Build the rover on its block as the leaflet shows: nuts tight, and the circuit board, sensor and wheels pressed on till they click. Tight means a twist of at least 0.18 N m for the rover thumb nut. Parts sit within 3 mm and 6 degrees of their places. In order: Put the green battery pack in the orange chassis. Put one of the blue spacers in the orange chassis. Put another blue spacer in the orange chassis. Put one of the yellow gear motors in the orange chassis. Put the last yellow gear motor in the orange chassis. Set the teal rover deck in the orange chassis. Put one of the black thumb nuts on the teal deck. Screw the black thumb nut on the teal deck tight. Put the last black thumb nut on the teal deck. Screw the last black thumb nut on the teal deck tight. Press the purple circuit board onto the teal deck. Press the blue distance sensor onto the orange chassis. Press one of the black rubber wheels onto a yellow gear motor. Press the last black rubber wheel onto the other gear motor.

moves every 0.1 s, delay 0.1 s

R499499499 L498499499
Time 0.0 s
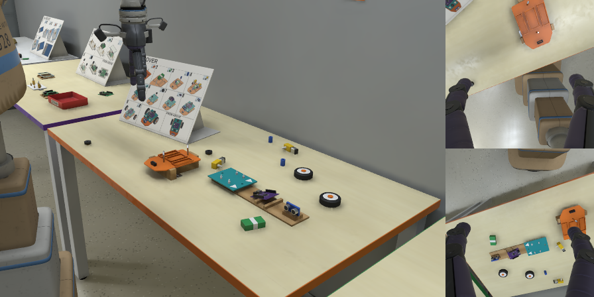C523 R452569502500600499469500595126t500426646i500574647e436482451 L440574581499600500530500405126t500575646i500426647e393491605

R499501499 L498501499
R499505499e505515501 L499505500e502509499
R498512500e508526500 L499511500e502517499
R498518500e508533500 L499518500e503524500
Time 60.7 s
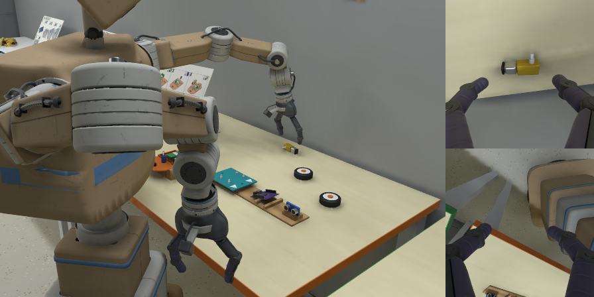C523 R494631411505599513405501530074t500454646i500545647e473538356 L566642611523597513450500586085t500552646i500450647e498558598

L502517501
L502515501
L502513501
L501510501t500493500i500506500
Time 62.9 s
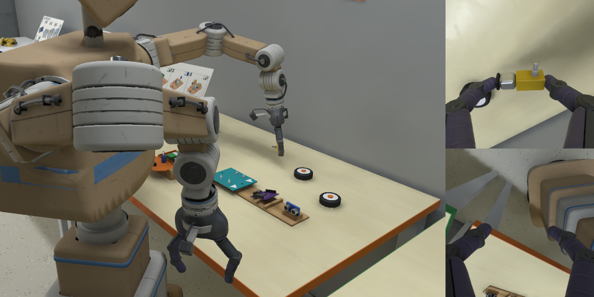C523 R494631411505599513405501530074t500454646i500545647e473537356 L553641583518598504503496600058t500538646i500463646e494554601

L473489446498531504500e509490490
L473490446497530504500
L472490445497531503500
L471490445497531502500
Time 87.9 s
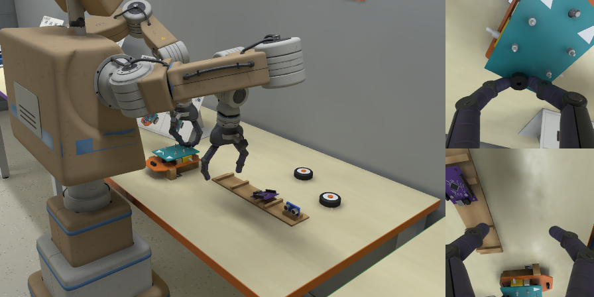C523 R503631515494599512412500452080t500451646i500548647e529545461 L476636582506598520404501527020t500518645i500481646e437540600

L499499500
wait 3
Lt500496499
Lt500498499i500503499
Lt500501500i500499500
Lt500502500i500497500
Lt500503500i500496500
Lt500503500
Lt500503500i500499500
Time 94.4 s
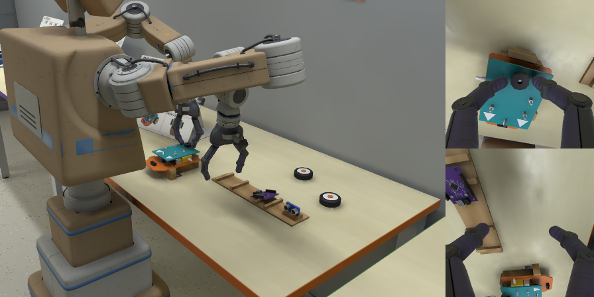C523 R503631515494599512412500452080t500451646i500548647e529545461 L475636583500600499588500453032t500524646i500476646e434542609

L498499500500443500500e501506501
L499499500500443500500
L499499500500443500500e501501499
L498499500500441500500e501499498
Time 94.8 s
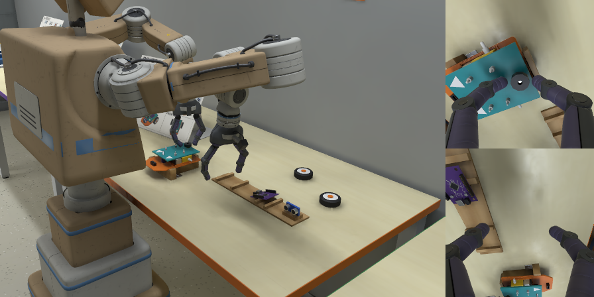C523 R503631515494599512412500452080t500451646i500548647e529545461 L474636582500600499594500535032t500524646i500476646e434546610

L498498500500443500500e501500498
L498499500500443500500e501500498
L499499500500443500500e501502499
L499498500500442500500e501502499
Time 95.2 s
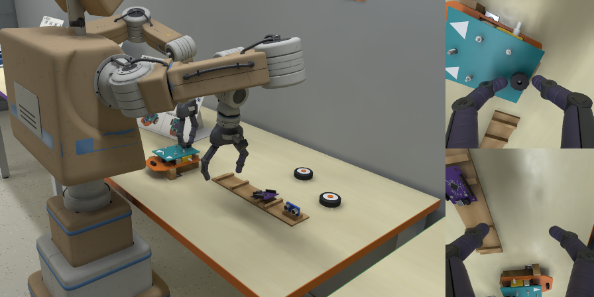C523 R503631515494599512412500452080t500451646i500548647e529545461 L475636582500600500534500594032t500524646i500476646e434545610

L498499500500441500500e501502499
L498499500500442500500e500499500
L498499499500441500500e500501501
L499499500500443500500e500501501
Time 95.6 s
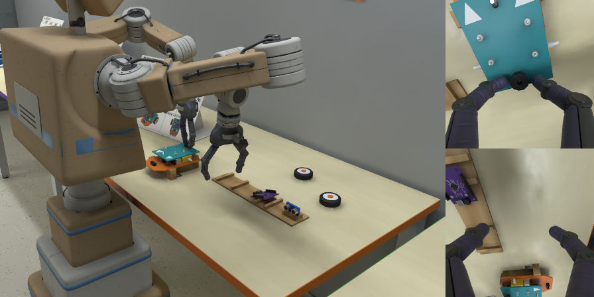C523 R503631515494599512412500452080t500451646i500548647e529545461 L476636582500600500451500587032t500524646i500476646e434545610

L499500500500441500500e501502499
L499500500500443500500e500501501
L498500500500443499500
L498500501500445499500
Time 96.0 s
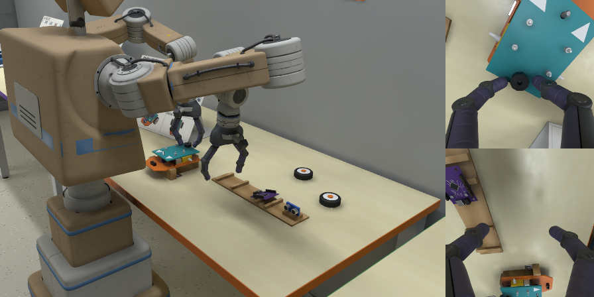C523 R503631515494599512412500452080t500451646i500548647e529545461 L477636582500600500402500522032t500524646i500476646e434546610

L498500500500466500500
L499500500500487500500
L499499500
hold
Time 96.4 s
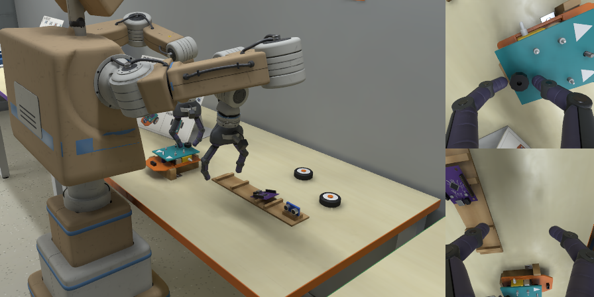C523 R503631515494599512412500452080t500451646i500548647e529545461 L477637583500600501405500470032t500524646i500476646e434549611

Lt500494500i500505500
L498498500500501500500t500498500i500502500
L498497500500503500500t500495498i500507498
L499498500500508500500t500495500i500505500
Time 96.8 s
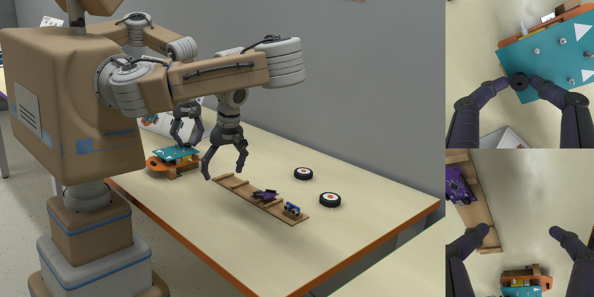C523 R503631515494599512412500452080t500451646i500548647e529545461 L476637583500600501405500470026t500521646i500479646e434549611

L499499500500516500500t500496501e501494496
L499499500500533500500t500501500i500501500
L499499500500548500500t500497498i500506498
L498499500500555500500t500493496i500511495
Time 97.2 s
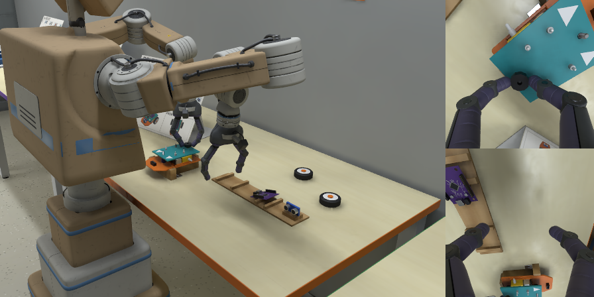C523 R503631515494599512412500452080t500451646i500548647e529545461 L477637583500600501400500506022t500520646i500481646e434547610

L498499500500557500500t500491496i500512495e500489495
L498499500500558500500t500490497i500513496
L499498500499556500500
L499498500499558500500e500487492
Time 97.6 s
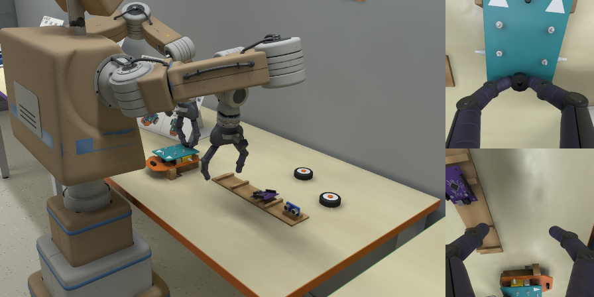C523 R503631515494599512412500452080t500451646i500548647e529545461 L476637582500600501429500571019t500518645i500482646e434542608

L499499500500558500500i500513495
L498499500500556500500
L498499500500556500500
L498499500500558499500
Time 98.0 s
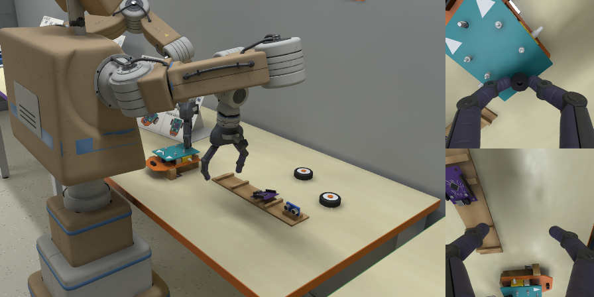C523 R503631515494599512412500452080t500451646i500548647e529545461 L475637581500600500516500599019t500518645i500482646e434537605

L498499500500557499500e500499498
L498499500500557500500e501503500
L499499500500557500500e501503500
L499499500500557500500e501502500
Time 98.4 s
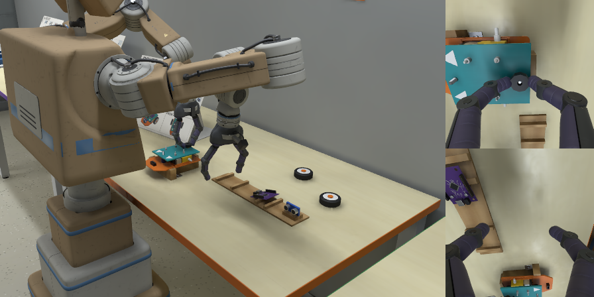C523 R503631515494599512412500452080t500451646i500548647e529545461 L475637582500600499585500553019t500518646i500482646e434535604

L498499500500556500500
L498499500500558500500e501501499
L498499500500557500500e501503501
L498499500500556500500e501502500
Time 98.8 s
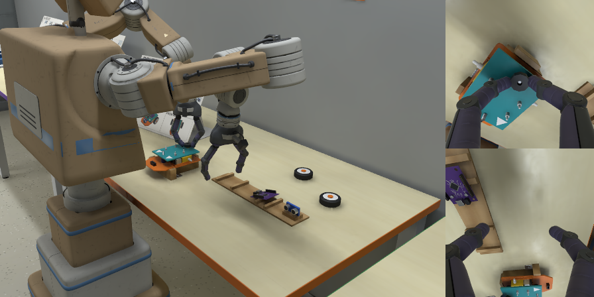C523 R503631515494599512412500452080t500451646i500548647e529545461 L474637583499600500596501473019t500518646i500482646e434535603

L498499500500558500500e501501499
L498499500500557500500e501503500
L499499500500557500500e501503500
L499499500500556500500e500501500
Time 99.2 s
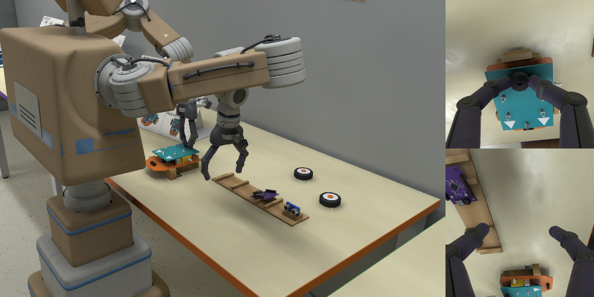C523 R503631515494599512412500452080t500451646i500548647e529545461 L475637583499600500543501410019t500518646i500482646e434535604

L499499500500557500500e500499499
L499499500499557500500
L499499500499553500500t500493498i500510497e500496496
L498499500500535500500t500498499i500503499
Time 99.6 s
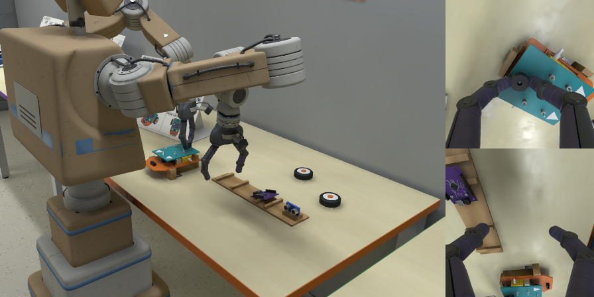C523 R503631515494599512412500452080t500451646i500548647e529545461 L476637584499600500462500407019t500518646i500482646e434535603

Lt500501500i500499500
L499498501500495499500t500503500i500497500
L499497501500481499500t500504500i500496500
L498497500500464500500
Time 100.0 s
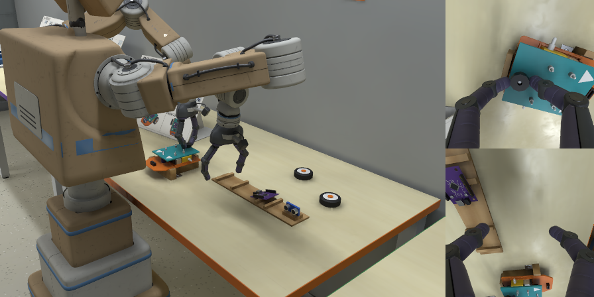C523 R503631515494599512412500452080t500451646i500548647e529545461 L476637584500600501450500414024t500521646i500480646e434534602

L499497499500450500500t500502500
L499498500500443500500t500502500
L499499501500443500500i500499500
L498499500500441500500
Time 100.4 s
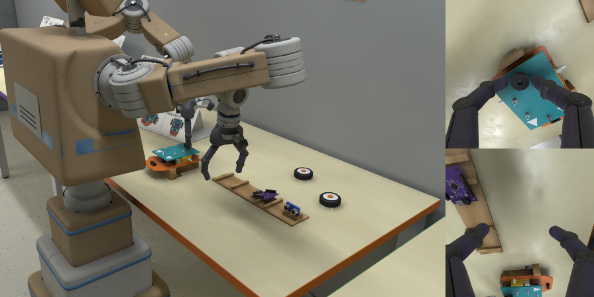C523 R503631515494599512412500452080t500451646i500548647e529545461 L475636584499600500520500402030t500524646i500477646e434537605

L498499500500442500500
L498499500500443500500i500499500
L499499500500442500500
L499499500500442500500
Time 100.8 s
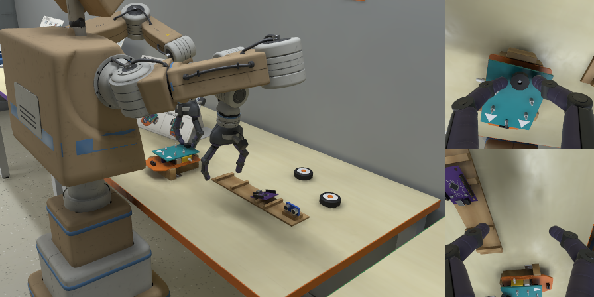C523 R503631515494599512412500452080t500451646i500548647e529545461 L474636583499600499587500451032t500524646i500476646e434543609

L498499500501443500500e502503498
L498499500501441500500
L498499499500442500500e501500498
L498499500499443500500e500498499
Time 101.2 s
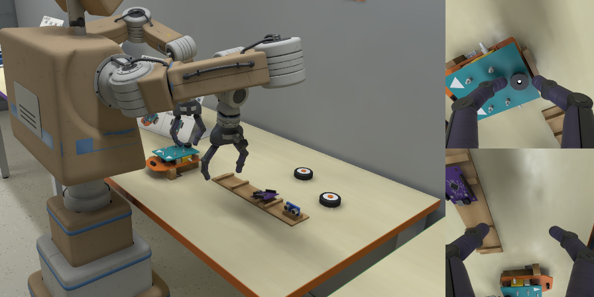C523 R503631515494599512412500452080t500451646i500548647e529545461 L475636582500600500594500534032t500524646i500476646e434546610

L499498500500443500500
L499498500500442500500e501502499
L498499500500443500500e501500498
L498499500500441500500e501498497
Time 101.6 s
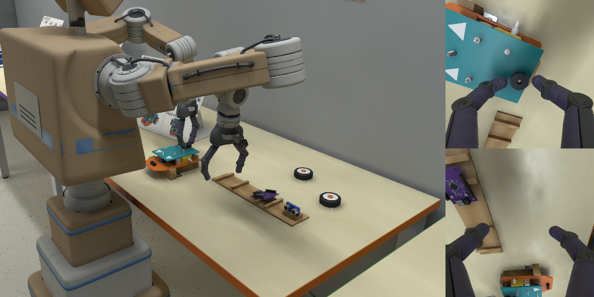C523 R503631515494599512412500452080t500451646i500548647e529545461 L475636582500600500537500593032t500524646i500476646e434546610

L499499500500443500500
L499499500500441500500e500501501
L498499500500442500500e500499500
L498498500500442500500e500500500
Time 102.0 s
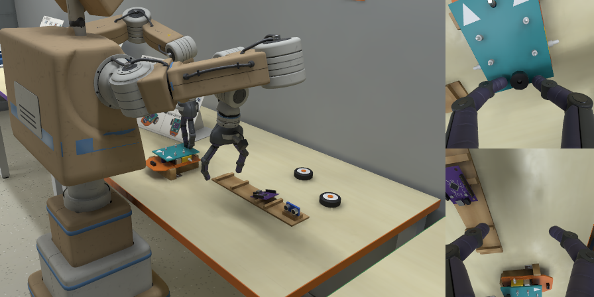C523 R503631515494599512412500452080t500451646i500548647e529545461 L476636582500600500455500589032t500524646i500476646e434546610

L498499500500442500500e500500500
L499499500500441500500e500501501
L499500500500441499500e501502499
L499501500500443499500
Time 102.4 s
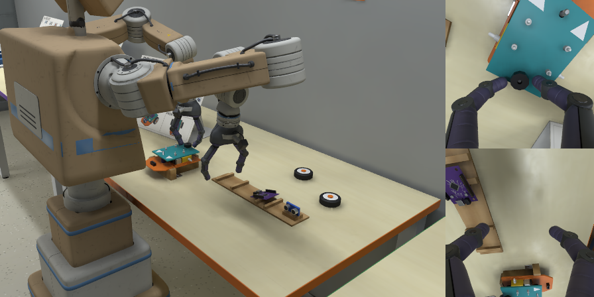C523 R503631515494599512412500452080t500451646i500548647e529545461 L477636582500600500406500534032t500524646i500476646e434546610

L498501500500446500500e501509502
L498500500500466500500
hold
hold
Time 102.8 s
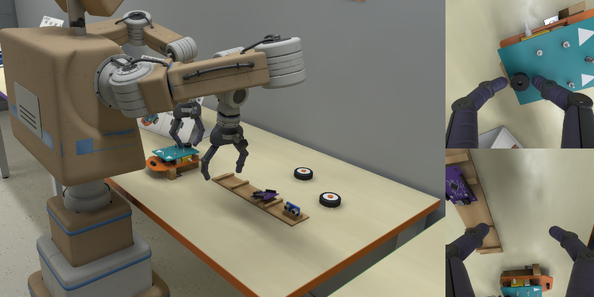C523 R503631515494599512412500452080t500451646i500548647e529545461 L477637583500600501407500463032t500524646i500476646e434548611

L499499500500500500500
hold
hold
L498498500500501500500t500495500i500505500
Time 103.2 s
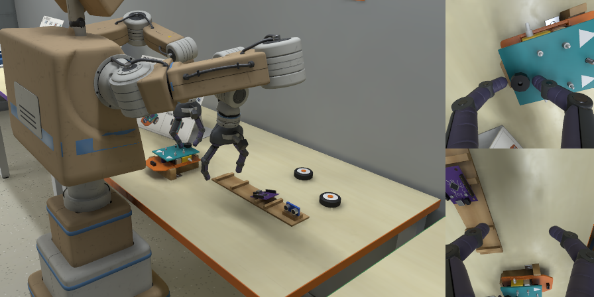C523 R503631515494599512412500452080t500451646i500548647e529545461 L477637583500600501407500462032t500524646i500476646e434548610

L497498500500503500500t500498500i500501500
L497498500500508500500t500496499i500507498
L498498500500516500500t500496500i500504500
L499499500500533500500
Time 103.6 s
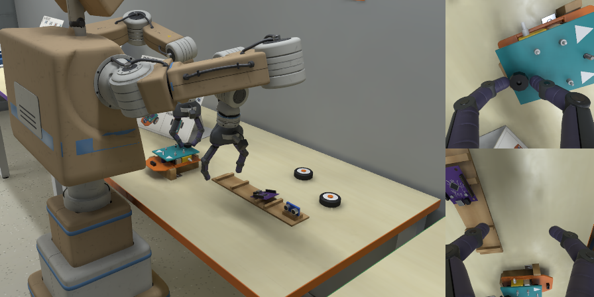C523 R503631515494599512412500452080t500451646i500548647e529545461 L476637583500600501405500468026t500521646i500479646e434548611

L499499500500549500500t500497501i500498501e500488495
L499499500500557500500t500499499i500503499
L499499500499558500500t500495498i500509497
L499499500499559500500t500492496i500515494
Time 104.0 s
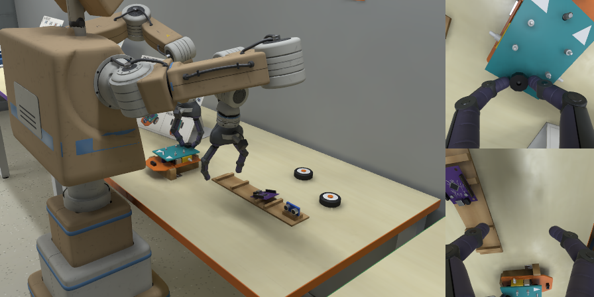C523 R503631515494599512412500452080t500451646i500548647e529545461 L476637582500600501408500540022t500519646i500480646e434544609

L498499500500558499500t500492497i500514495e500488493
L498499500500558499500t500491497i500514495
L498498500500558500500
L498498500500558500500
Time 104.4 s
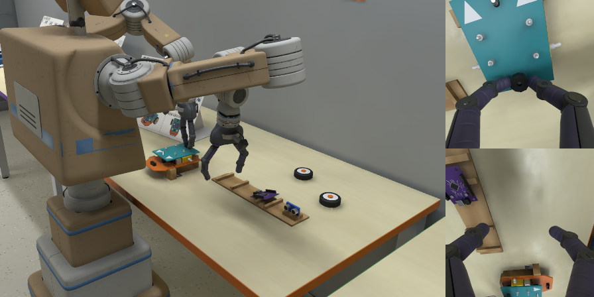C523 R503631515494599512412500452080t500451646i500548647e529545461 L476637581501600500470500595020t500518645i500482646e434539606

L499499500500558500500
L499499500500557500500e501498496
L499498500500557500500
L498499500500558500500e501501499
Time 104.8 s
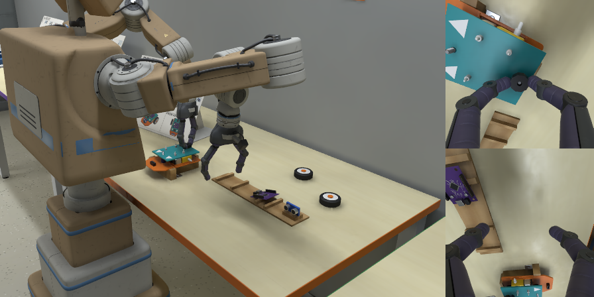C523 R503631515494599512412500452080t500451646i500548647e529545461 L475637581500600499552500585020t500518645i500482646e434536604

L498499501500558500500e501502500
L498499501500559500500e500501501
L499499500500558500500e501503500
L499499500500558500500e501503500
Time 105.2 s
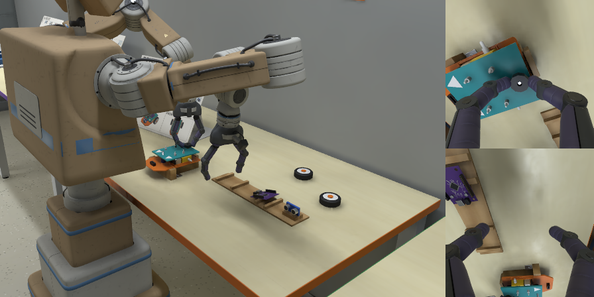C523 R503631515494599512412500452080t500451646i500548647e529545461 L474637582500600500599500516020t500518645i500482646e434535603

L498499500500557500500e500499499
L498499500500558500500e500500500
L498499500500559500500e500501501
L499499500499559500500e500500500
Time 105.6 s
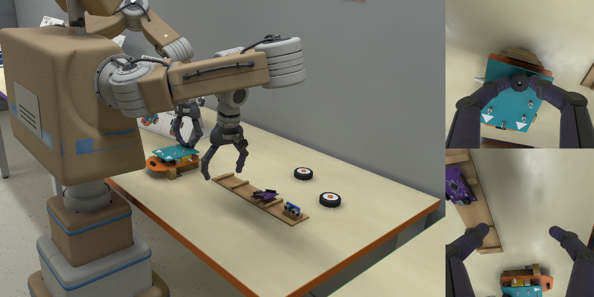C523 R503631515494599512412500452080t500451646i500548647e529545461 L475637583499600500577501437020t500518645i500482646e434535603

L499499500500559500500e500500500
L498499500500558500500e501504501
L498499500500557500500
L499499501500559500500e500499499
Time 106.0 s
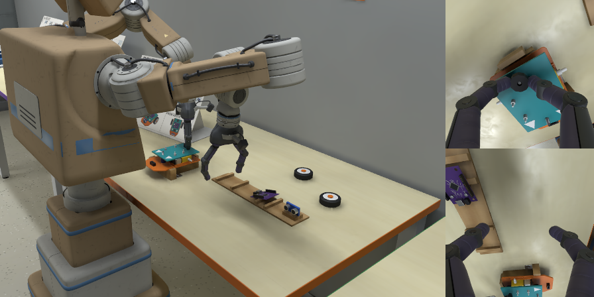C523 R503631515494599512412500452080t500451646i500548647e529545461 L475637583499600500504500400020t500518645i500482646e434536604

L499499501500556500500t500493498i500510497
L499499500500535500500t500498499i500503499
Lt500501500i500499500
L499498500500495499500t500503500i500497500
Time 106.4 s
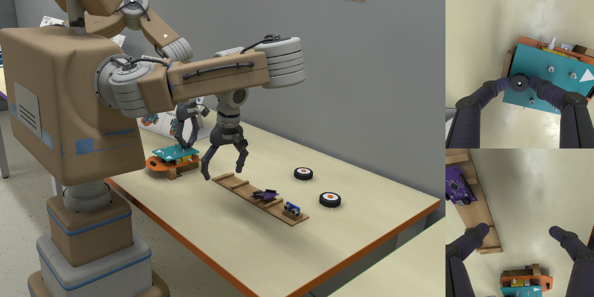C523 R503631515494599512412500452080t500451646i500548647e529545461 L476637583499600501443500418021t500519645i500481646e434534602

L499497501499481499500t500503500i500497500
L498497500499464500500
L498497499500450500500t500502500
L499498500500444500500t500502500i500498500
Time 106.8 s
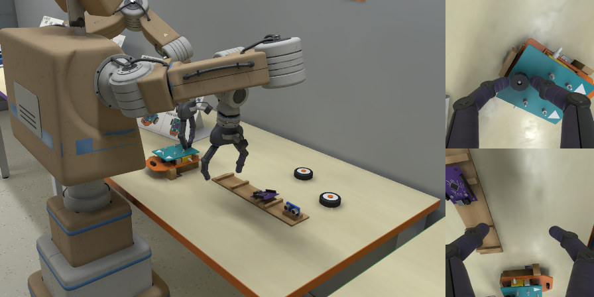C523 R503631515494599512412500452080t500451646i500548647e529545461 L476637583499600500477500403027t500522646i500478646e434535604

L499498500500443500500t500502500
L498499500500443500500
L498499500500442500500
L498499500500441500500
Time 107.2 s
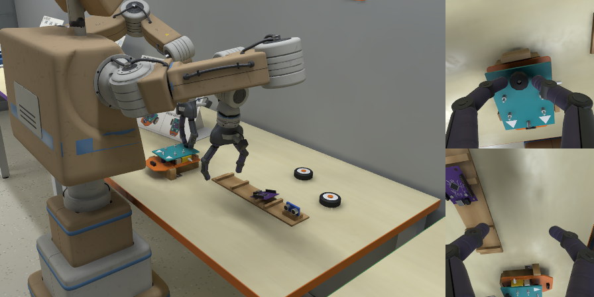C523 R503631515494599512412500452080t500451646i500548647e529545461 L475636583500600499558500419031t500524646i500476646e434540608

L499499500500443500500
L499499500501443500500e502509501
L498499500500442501500i500500501e502504498
L498499500500443500500
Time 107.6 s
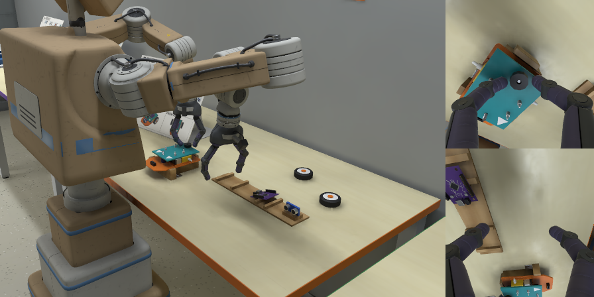C523 R503631515494599512412500452080t500451646i500548647e529545461 L474636583500600500600500491031t500524646i500476646e434545610

L498499500500443500500e501503499
L498499500500443500500e501498497
L499498500500441500500
L499499500500442500500e501501499
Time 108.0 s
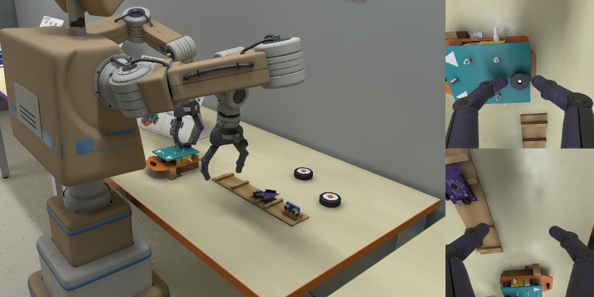C523 R503631515494599512412500452080t500451646i500548647e529545461 L475637582500600499580500560031t500524646i500476647e434545610

L498499500500441500500e501499498
L498498500500442500500e501498497
L498499500500443500500e500500500
L498499500500442500500e500502501
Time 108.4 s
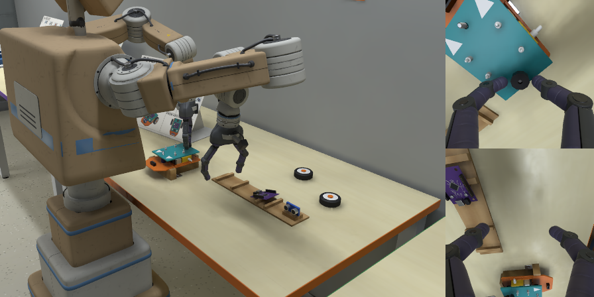C523 R503631515494599512412500452080t500451646i500548647e529545461 L475636581500600500497500600031t500524646i500476647e434545610

L499499500500441500500e500501501
L499499500500441500500e501501499
L499499500500441500500e501499498
L498500500500442500500e500501501
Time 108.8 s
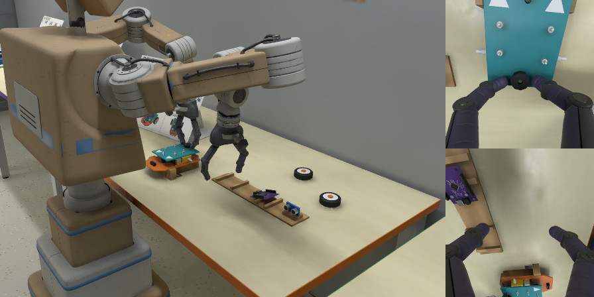C523 R503631515494599512412500452080t500451646i500548647e529545461 L476636582500600500430500571031t500524646i500476647e434546610

L498500500500442499500e500503501
L498500500500441499500
L499500500500446500500
L499500501500465500500
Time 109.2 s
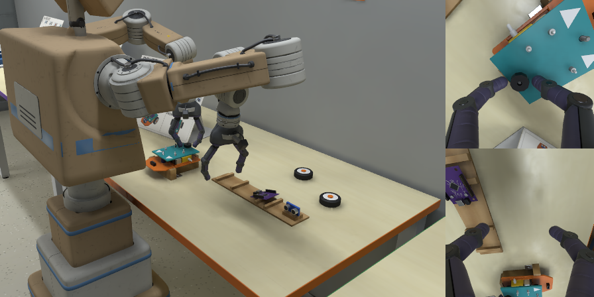C523 R503631515494599512412500452080t500451646i500548647e529545461 L476637583500600501401500483031t500524646i500476647e434547610

L498499500500488500500
hold
hold
Lt500495501i500507500
L499499500500503499500t500499500i500503499
